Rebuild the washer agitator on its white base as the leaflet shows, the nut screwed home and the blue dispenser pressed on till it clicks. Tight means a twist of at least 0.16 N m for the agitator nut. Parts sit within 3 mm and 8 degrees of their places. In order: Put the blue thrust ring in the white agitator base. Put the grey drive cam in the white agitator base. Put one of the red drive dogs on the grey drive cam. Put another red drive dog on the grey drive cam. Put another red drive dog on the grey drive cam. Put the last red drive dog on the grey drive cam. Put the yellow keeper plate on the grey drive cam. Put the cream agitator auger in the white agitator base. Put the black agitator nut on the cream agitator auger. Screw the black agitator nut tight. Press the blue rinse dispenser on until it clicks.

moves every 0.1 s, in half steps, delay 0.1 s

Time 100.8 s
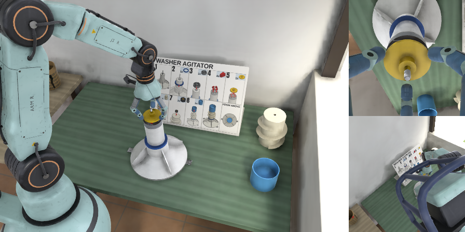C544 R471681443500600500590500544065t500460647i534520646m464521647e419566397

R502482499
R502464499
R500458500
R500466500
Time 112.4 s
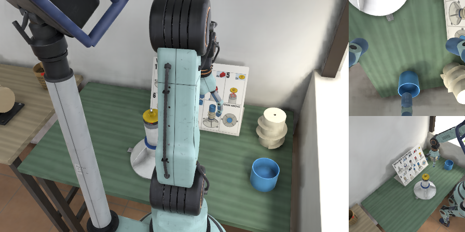C544 R522679443499600500590501544110t500437647i555532647m446531647e505566376

R601524520
R601524523
R598526525
R595528525
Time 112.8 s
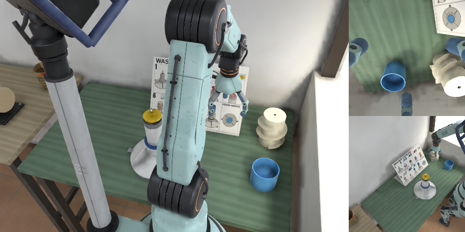C544 R545684447499600500590501544110t500437647i555532647m446531647e514571386

R595528525
R596530527
R596532529
R593532532
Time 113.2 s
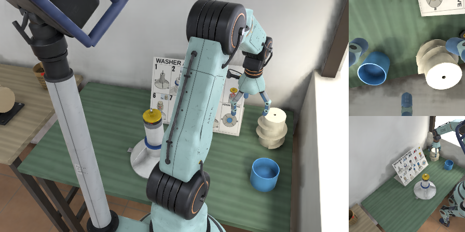C544 R565690452499600500590501544110t500437647i555532647m446531647e526579395

R586530530
R578530527
R558524520
R537516515
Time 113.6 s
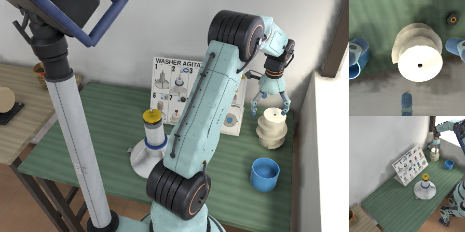C544 R583696458500600500590501544110t500437647i555532647m446531647e536590402

R517508507
hold
R500500500500500500500
hold
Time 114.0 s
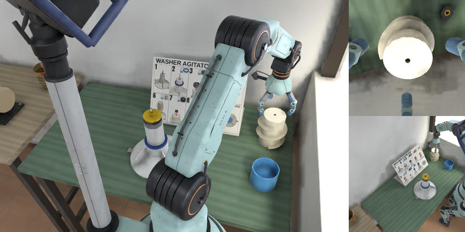C544 R587698459500600500590500544110t500437647i555532647m446531647e538591402

hold
R507516496
R516532494
R514536495
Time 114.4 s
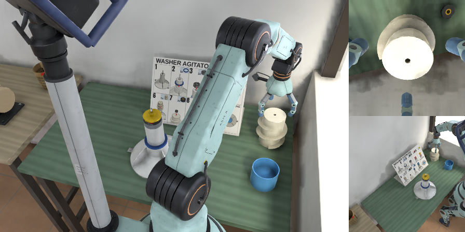C544 R589701458500600500590500544110t500437647i555532647m446531647e539593403

R510532496
R503528497
R501528499
R500528500
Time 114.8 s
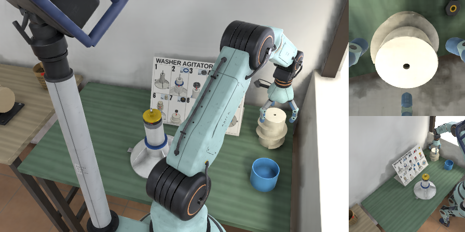C544 R590708458500600500590500544110t500437647i555532647m446531647e542596405

R500524500
R500512500
hold
hold
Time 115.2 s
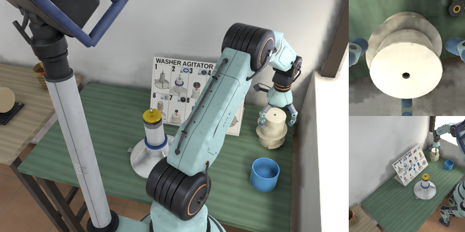C544 R590711458500600500590500544110t500437647i555532647m446531647e542598406

hold
Rt500514500i490494500m510494500
hold
Rt500512500i490494500m510494500
Ri496498500m504498500
Rt500490500i496498500m504498500
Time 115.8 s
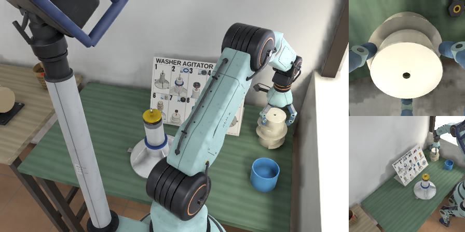C544 R590711458500600500590500544086t500450647i545526647m455526647e542598406

Rt500492500i499500500m501500500
Rt500501500i490494499m510494499
Rt500517499i479488496m521488496
Rt500526496i469482490m531482490
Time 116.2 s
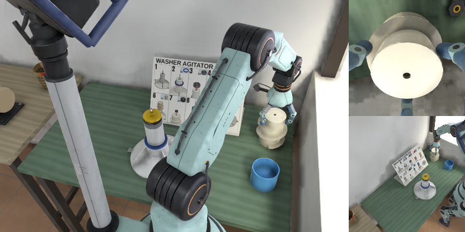C544 R590711458500600500590500544084t500446647i542524647m459523647e542598406

Rt500520496i472485491m528485491
R497488500t500516498i477488494m523488494
R492466500t500512499i480490496m519490496
R473444494t500510499i483492496m517492496
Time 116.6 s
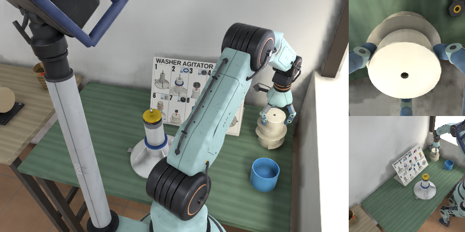C544 R589710458500600500590500544079t500449646i540522646m460522646e541596405

R448428487t500509499i485493497m515493497
R430420485t500508499m514493497
R424422484i486494497
R424424484
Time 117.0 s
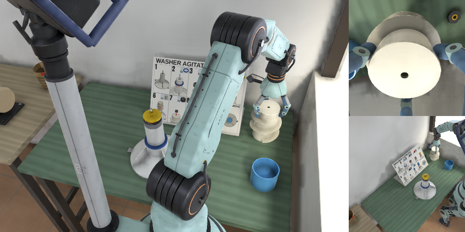C544 R578694455500600500590500544080t500448646i540522646m460522647e530583397

R424424484m515493497
R422424484
R422426484
R422428484
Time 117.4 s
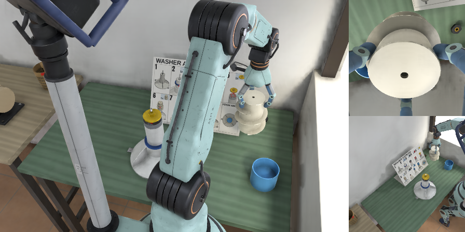C544 R561678452501600500590499544080t500448646i540522646m460522647e517572387

R423430483
R419430484
R416430487
R414434488
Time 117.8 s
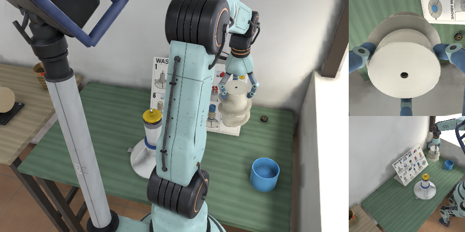C544 R543663449501600500590499544080t500448646i540522646m460522647e507566375

R413438489
R410442489
R407446489
R407448489
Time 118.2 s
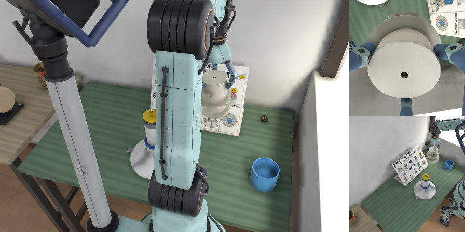C544 R524650447501600500590499544080t500448646i540522646m460522647e501562365

R403452490
R400454490
R400456493
R400462493
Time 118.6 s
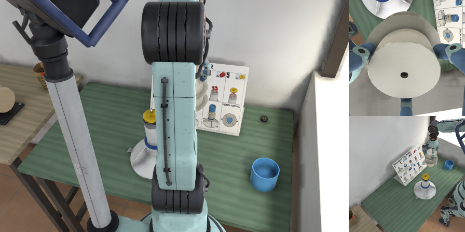C544 R502640444501600500590499544080t500448646i540522646m460522647e500561359

R397466493
R401482494
R407508498
R428532500
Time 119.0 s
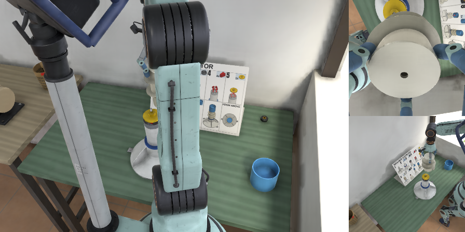C544 R481635443501600500590499544080t500448646i540522646m460522647e500561360

R457548503
R480552502t500509500i485494498
R493544501
R499528499
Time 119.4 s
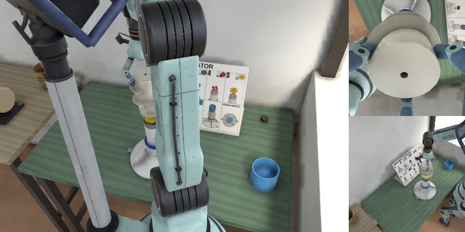C544 R472646444500600500590500544080t500448647i540522646m460522647e498562364

hold
R500500500t500510499i484493497m516493497
hold
hold
R501506501
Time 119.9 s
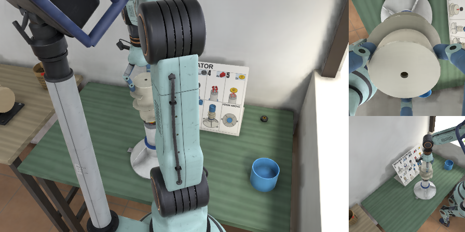C544 R472648443500600500590500544080t500448647i540522647m460522647e498562364

R501516501
R500520500
R499522501
R500536500
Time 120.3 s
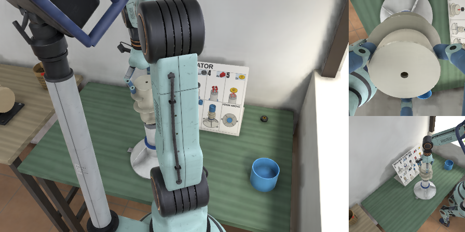C544 R472652444500600500590500544080t500448647i540522647m460522647e498562366

R500554500
R500570500
R500576500t500508499i485493497m515492497
R500568500
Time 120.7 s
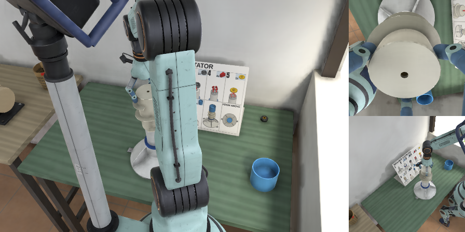C544 R472666444500600500590500544080t500448647i540523647m460522647e496564371

R500558500
R499542499
R499526499
R501510499
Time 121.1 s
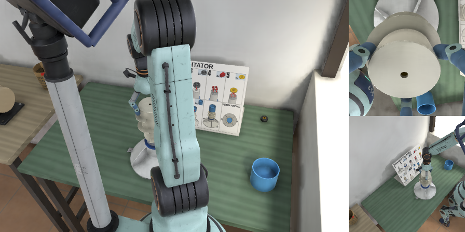C544 R472677444500600500590500544080t500448646i540522646m460522647e495565376

R501502499
hold
hold
R500500500
R500504500
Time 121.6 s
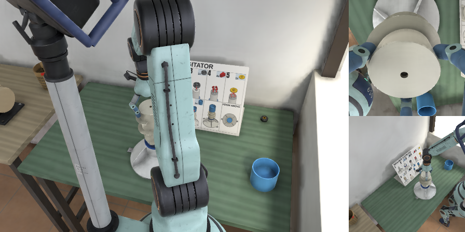C544 R472678444500600500590500544080t500448646i540522646m460522647e495565377

R500506500
R499508501
R500508500
R500508500
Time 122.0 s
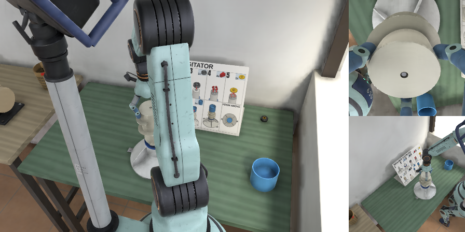C544 R472680444500600500590500544080t500448646i540522646m460522647e494566378

R500506500
R500506500
R500508500
R500508500
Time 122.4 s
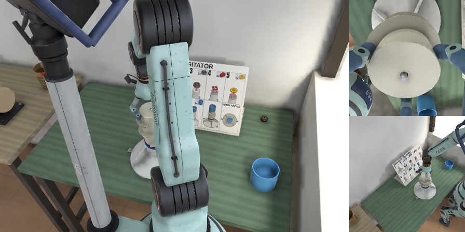C544 R472682444500600500590500544080t500448646i540522646m460522647e494566379

R500504500
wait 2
R500500500t500505500i493496499m508496499
Rt500499500i499500500m500500501
Rt500498500i502501500m498501500
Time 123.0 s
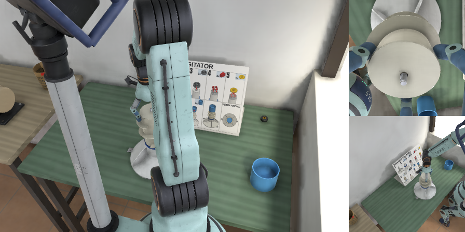C544 R472683444500600500590500544083t500446646i541523647m458523647e494566380

Rt500496500i503502500m497502500
Rt500490500i512507500m489507499
Rt500487500i515509500m485509499
Rt500493500i512507500m488508500
Rm494504500
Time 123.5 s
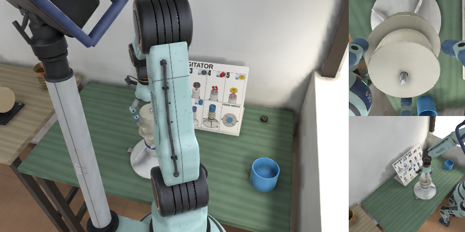C544 R472683444500600500590500544111t500435647i554531647m446531647e494566379

hold
Ri500501500
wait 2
R500498500
R500492500
R500476500
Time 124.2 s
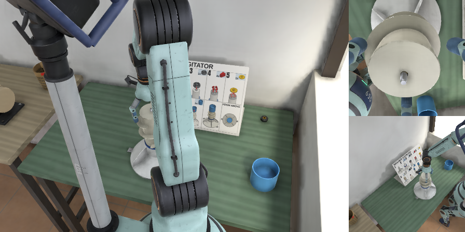C544 R472683444500600500590500544112t500436647i555532647m444532647e494566379

R500456500
R500452500
R501462499
R500476500
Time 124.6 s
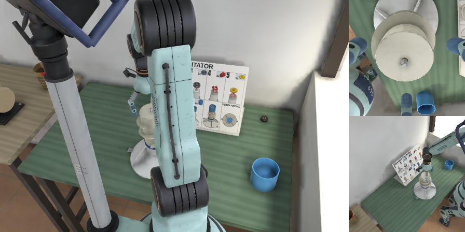C544 R472674444500600500590500544112t500436647i555532647m444532647e495564374

hold
R500498500
hold
hold
R514484495500492500500t500512500i490494500m510495500
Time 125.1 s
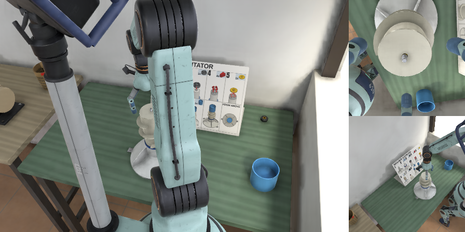C544 R472672444500600500590500544112t500436647i555532647m444532647e496564373

R535468491500482500500
R564468488500474500500i490494500m510494500
R588478491500468500500t500505500i490494500m510494500
R599498500499468499500t500503500i490494500m510494500
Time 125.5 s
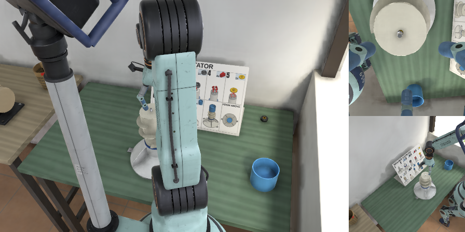C544 R485666441499600500580500560087t500448647i544526647m455526647e499562366

R602520506499470499500t500504500i490494500m510494500
R600538510500474497500t500506500i490494500m511494500
R597548510500476497500t500511500i489494500m511494500
R591554512500478497500t500512500i491495500m510495500
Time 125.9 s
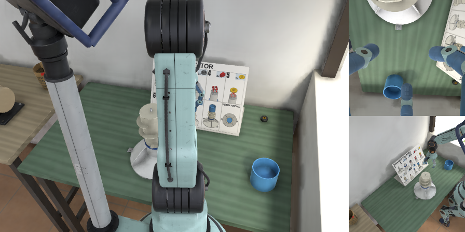C544 R507673443499600500566501575064t500455647i532519647m468519647e501563370

R590558514500480497500t500512500i495497500m505497500
R588560515501480499500t500505500
R587560516501478499500t500506498i490494497m510494497
R587560516500478497500t500505500i499499500m501499500
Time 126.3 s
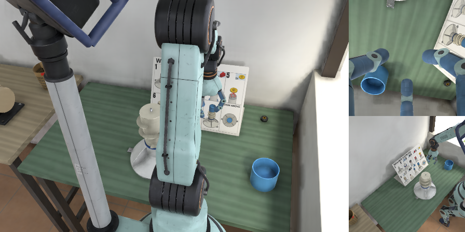C544 R526685446499600500553500585047t500466646i526515647m474515647e507568381

R588562515500476497500t500507498i493496497m507496497
R588562515501476499500t500502501i504502501m496502501
R588562515501478499500i503502501
R587562513500478497500
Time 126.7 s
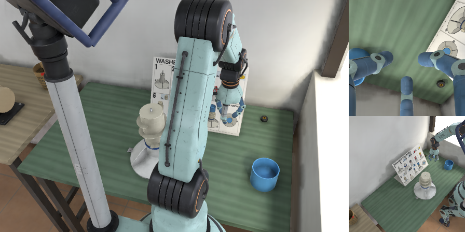C544 R546699449499600500537500593041t500470646i524514646m476514646e517576393

R587564513500478497500
R586562515501478499500
R587562519501478499500
R585562523500476497500
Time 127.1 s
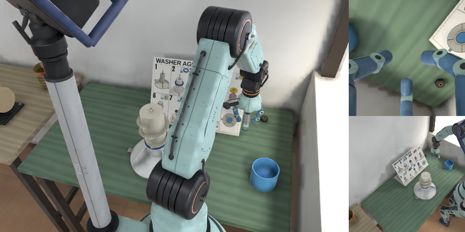C544 R565712452499600500521500598044t500470647i526515647m474515646e530587403

R582562531500476497500
R577560544501474499500
R572558556501472499500
R557552573501468499500
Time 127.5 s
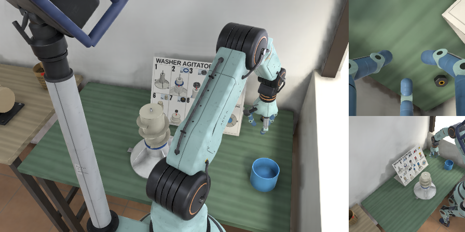C544 R582725461500600500501500600044t500470647i526515647m474515646e542604411

R541544584501466499500
R519530590501470499500
R502520587501474499500
R493510568501480499500
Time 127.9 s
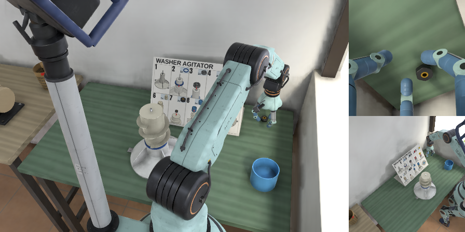C544 R588732479499600499478500597044t500470647i526515647m474515646e545622420

R493504544501488499500
R495502521
hold
R501500501
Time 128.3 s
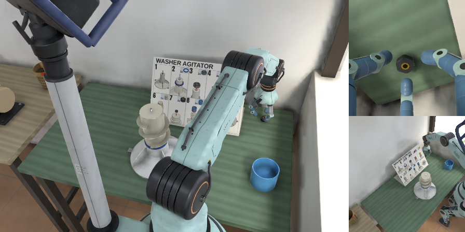C544 R587732485500600500472500596044t500470647i526515647m474515646e544627423

hold
R500500500
R500500500500498500500
R501502501500490500500
R503504503500482500500
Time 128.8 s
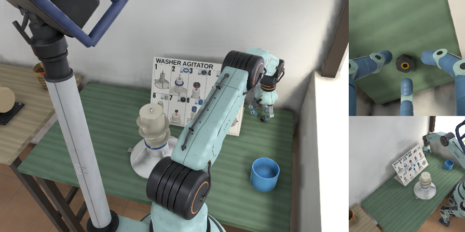C544 R587732485500600500471500596044t500470647i526515647m474515646e544627423

R505506503500472500500
R507508505500466500500
R508508506500464500500
R508508506500462500500
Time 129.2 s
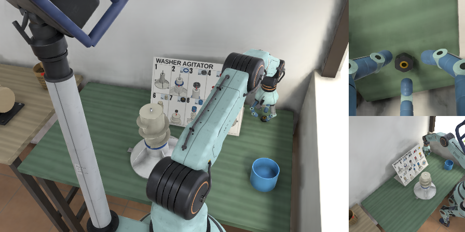C544 R588734486500600500450500587044t500470647i526515647m474515646e545630423

R508510506500462500500
R507510505501462499500
R504508504501466499500
R503508503500470500500
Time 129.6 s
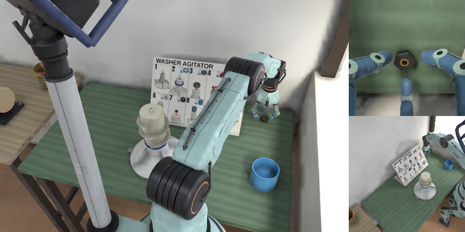C544 R590736487500600500427500569044t500470647i526515647m474515646e546634424

R504512504500478500500
R505516503500488500500
R503522500
R501522499500498500500
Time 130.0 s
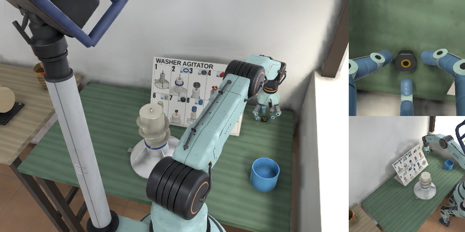C544 R591739488500600500419500558044t500470647i526515647m474515646e547638424

R500514500
hold
hold
hold
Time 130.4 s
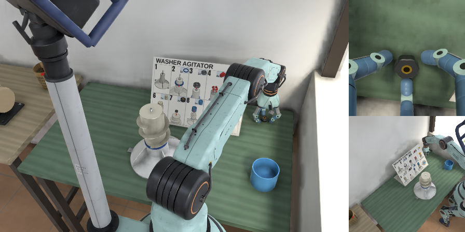C544 R591741488500600500418500558044t500470647i526515647m474515646e547639424

Rt500505500i496497500m504498500
hold
Rt500505500i495497500m504498500
Rt500505500i495498500m504498500
Rt500505500i495498500m504498500
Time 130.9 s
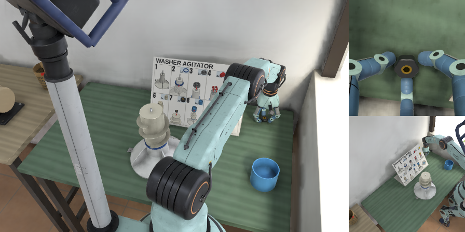C544 R591741488500600500418500558033t500476647i521512647m478513647e547639424

Rt500505500i495497500m504498500
Rt500501500i495497500m502499500
Rt500505498i494496497m506496497
Rt500510495i488493493m512493494
Rt500514493i484490490m517490491
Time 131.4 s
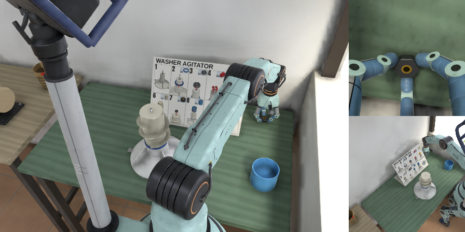C544 R591741488500600500418500558028t500478647i518511647m480511647e547639424

R499488496m516491492
R495466488500496500500
R486450469500486500500
R469448439500472500500t500512495
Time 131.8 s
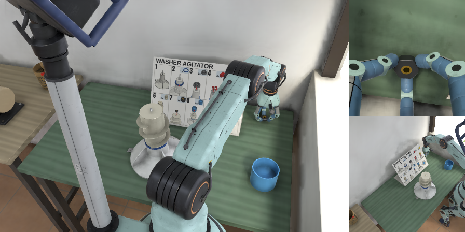C544 R590737486500600500417500555026t500479646i517511646m481511646e546630422

R459448418500462500500
R455448414500458500500
R448448418499454501500
R438444424497450500500
